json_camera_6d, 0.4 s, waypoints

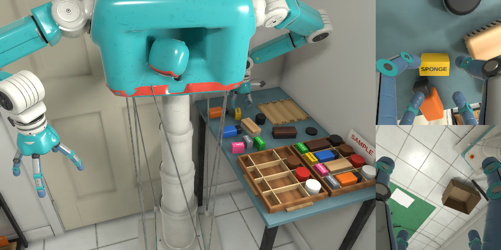R -330 105 746, 0 79 61, 99 -8 10, 126, tips 0 -73 123, 72 0 123, 0 72 123, -72 0 123. L 233 -94 1414, 0 79 61, 69 44 -57, 59, tips 0 36 123, 37 0 123, 0 -36 123, -37 0 123. Base. Camera 864, 0 -79 -61
{"right": {"position": [-0.330, 0.105, 0.746], "rotation": [-0.127, -0.607, 0.785, 0.992, -0.076, 0.102], "gripper": 0.126, "thumb": [0.000, -0.073, 0.123], "index": [0.072, 0.000, 0.123], "middle": [0.000, 0.072, 0.123], "ring": [-0.072, 0.000, 0.123]}, "left": {"position": [0.233, -0.094, 1.414], "rotation": [0.723, -0.423, 0.546, 0.690, 0.444, -0.571], "gripper": 0.059, "thumb": [0.000, 0.036, 0.123], "index": [0.037, 0.000, 0.123], "middle": [0.000, -0.036, 0.123], "ring": [-0.037, 0.000, 0.123]}, "base": [0.000, 0.000, 0.000]}

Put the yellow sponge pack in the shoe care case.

{"right": {"position": [-0.330, 0.105, 0.745], "rotation": [-0.127, -0.607, 0.785, 0.992, -0.076, 0.102], "gripper": 0.126, "thumb": [0.000, -0.073, 0.123], "index": [0.072, 0.000, 0.123], "middle": [0.000, 0.072, 0.123], "ring": [-0.072, 0.000, 0.123]}, "left": {"position": [0.230, -0.099, 1.421], "rotation": [0.726, -0.421, 0.543, 0.687, 0.446, -0.574], "gripper": 0.059, "thumb": [0.000, 0.036, 0.123], "index": [0.037, 0.000, 0.123], "middle": [0.000, -0.036, 0.123], "ring": [-0.036, 0.000, 0.123]}, "base": [0.000, 0.000, 0.000]}
